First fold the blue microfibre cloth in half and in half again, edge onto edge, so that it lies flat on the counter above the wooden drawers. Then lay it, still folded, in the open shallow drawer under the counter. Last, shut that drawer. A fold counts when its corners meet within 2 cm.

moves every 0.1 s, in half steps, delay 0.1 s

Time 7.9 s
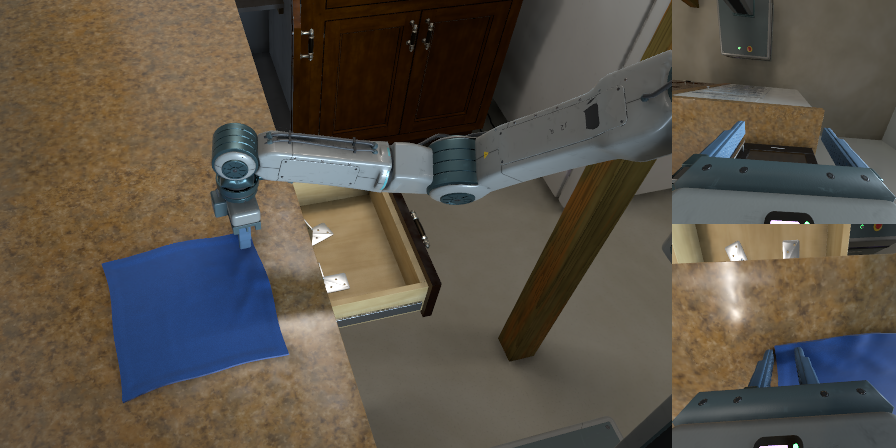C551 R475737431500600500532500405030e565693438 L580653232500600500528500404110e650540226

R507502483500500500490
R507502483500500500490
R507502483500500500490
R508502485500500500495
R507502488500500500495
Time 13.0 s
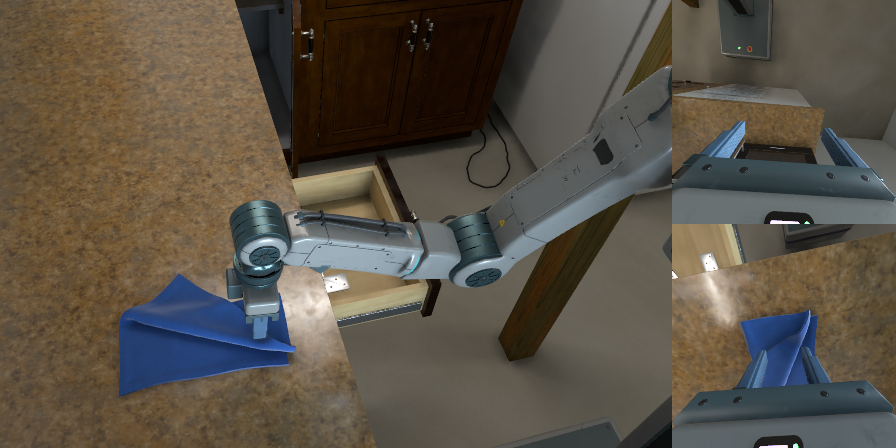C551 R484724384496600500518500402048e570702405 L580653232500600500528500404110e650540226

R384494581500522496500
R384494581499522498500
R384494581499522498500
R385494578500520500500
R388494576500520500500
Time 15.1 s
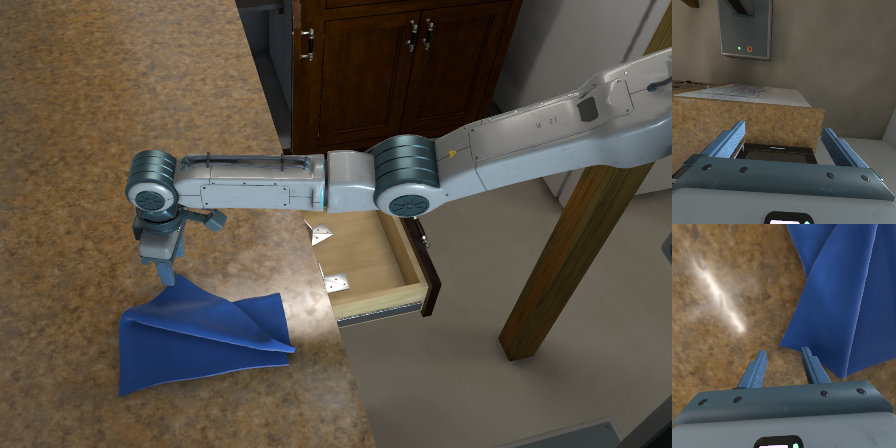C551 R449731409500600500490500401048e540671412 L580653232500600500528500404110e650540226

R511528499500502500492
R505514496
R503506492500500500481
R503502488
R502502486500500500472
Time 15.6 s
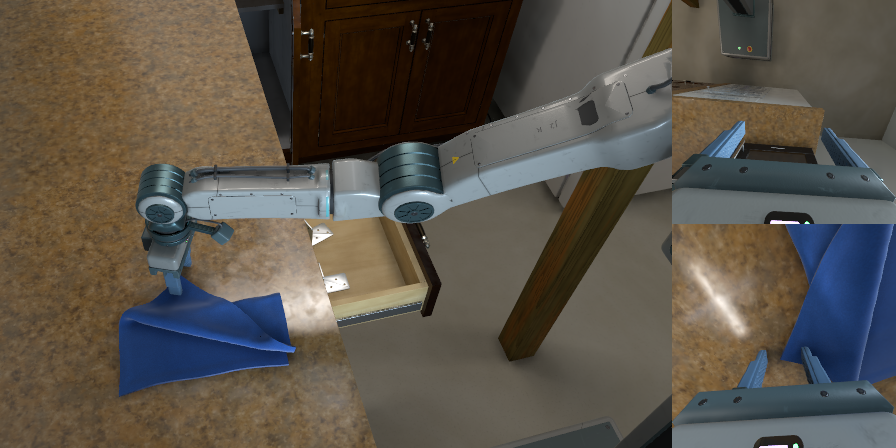C551 R451737408499600500488500401045e541673412 L580653232500600500528500404110e650540226

R502502486
R501502484500500500491
R501502484500500500491
R500502487500500500495
R501502488
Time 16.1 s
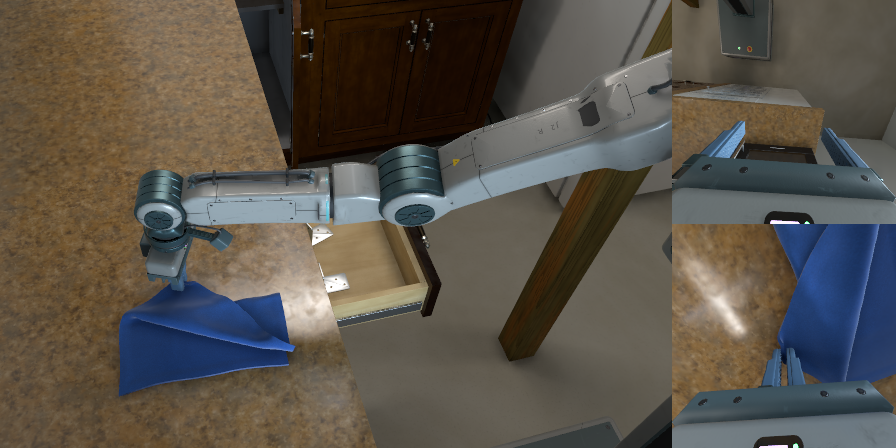C551 R450737405499600500488500401007e541672410 L580653232500600500528500404110e650540226

hold
hold
R503498496
R501478488500498500500
R497452475500494500500
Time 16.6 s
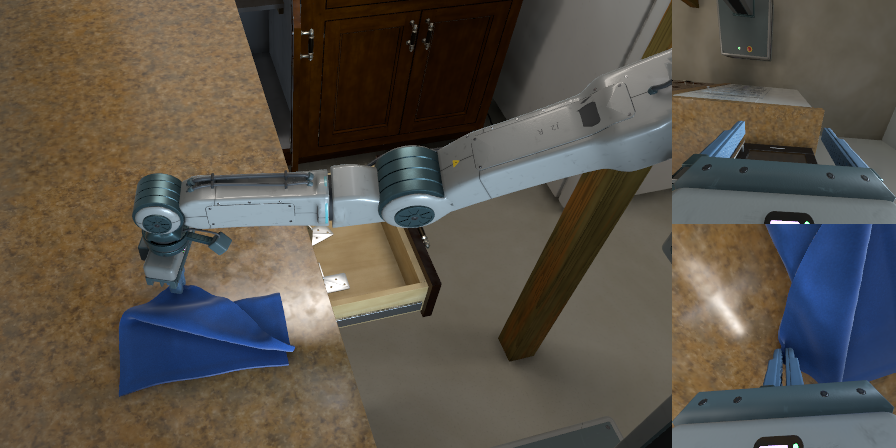C551 R450737404499600500488500401004e541672409 L580653232500600500528500404110e650540226

R492420457500490500500
R489396441500488500500
R488386426500488500500
R486388416500490500500
R485406414500490500500
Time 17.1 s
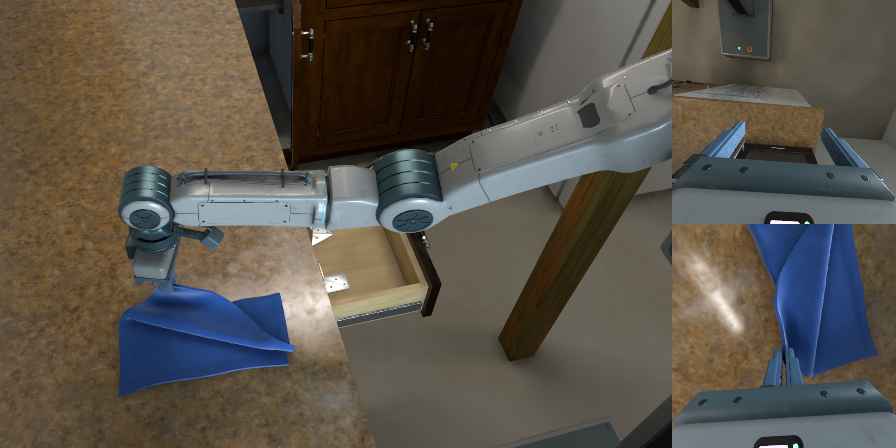C551 R448724395499600500493500400004e539670405 L580653232500600500528500404110e650540226

R484430421
R491458444
hold
R501488488
hold
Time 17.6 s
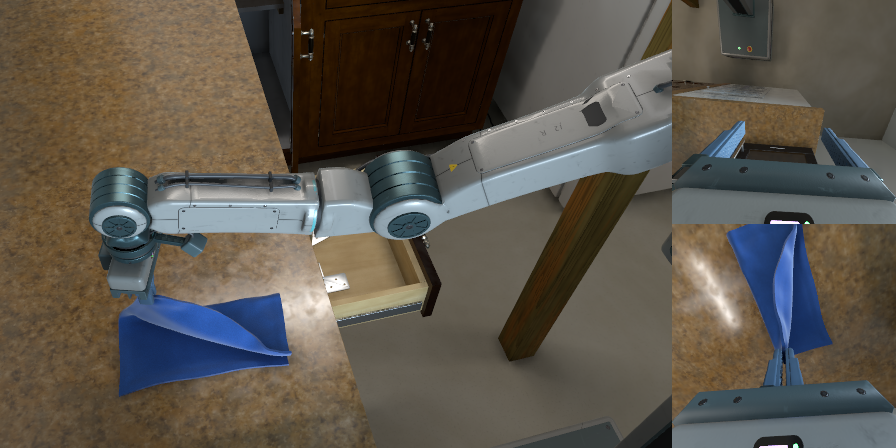C551 R446711382499600500498500400004e536662396 L580653232500600500528500404110e650540226

R503496501
hold
hold
hold
hold
hold
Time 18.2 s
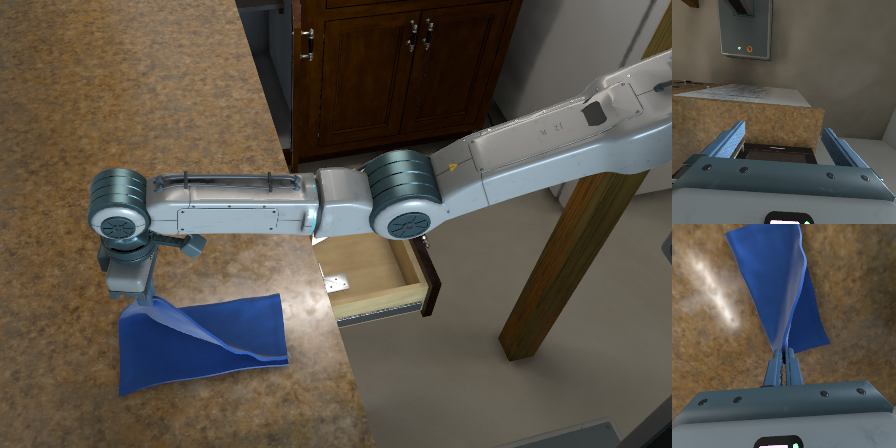C551 R445711381499600500498500400004e536661396 L580653232500600500528500404110e650540226

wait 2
R498504483499496507500
R493512463498494514500
R485530436496490524500
R478546422494488529500
R475564421493488532500
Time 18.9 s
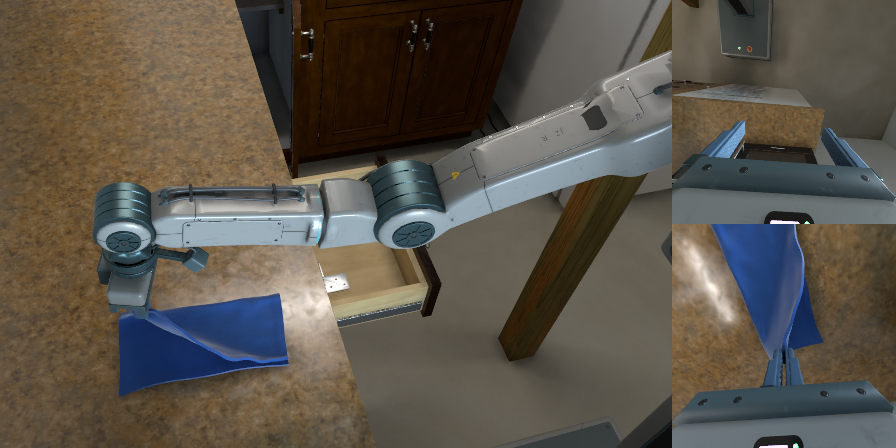C551 R444713375492600499501499400004e537664394 L580653232500600500528500404110e650540226

R475578430494490529500
R477582449494492525500
R479578466496492520500
R482566482498494514500
R487548491498496510536
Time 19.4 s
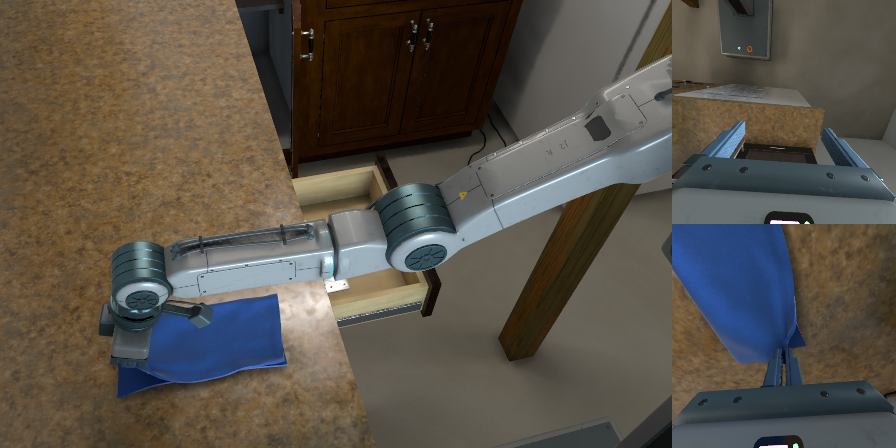C551 R439728364476597495507496400004e541669388 L580653232500600500528500404110e650540226

R493528499
R498512501
hold
hold
hold
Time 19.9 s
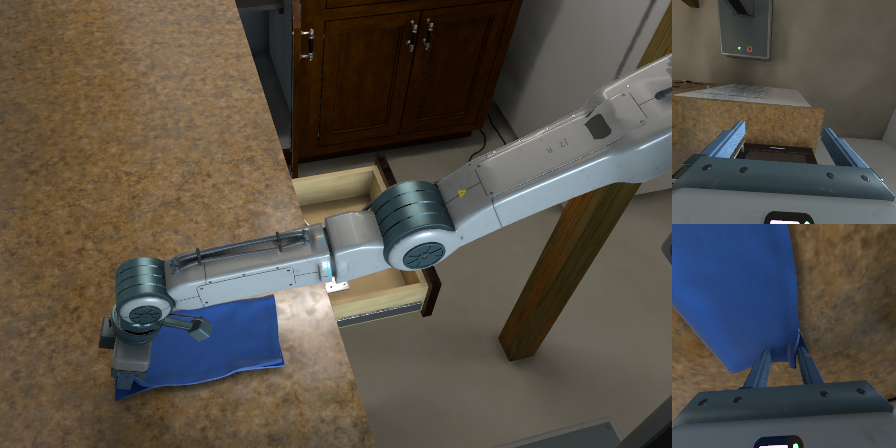C551 R437734363473596494509496400040e540666387 L580653232500600500528500404110e650540226

hold
R503486501
R504472500500500500507
R508454498503494501500
R515446499503486501509
R537452507507470501500
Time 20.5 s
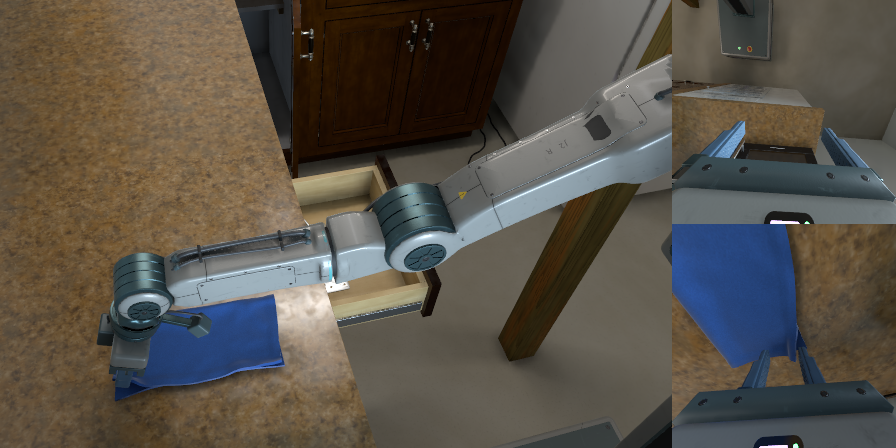C551 R437730362473596494510497401041e540667387 L580653232500600500528500404110e650540226

R557466517511454499500
R577480525515440499500
R586488530516432501503
R591492531518428500500
R591494531518426500500
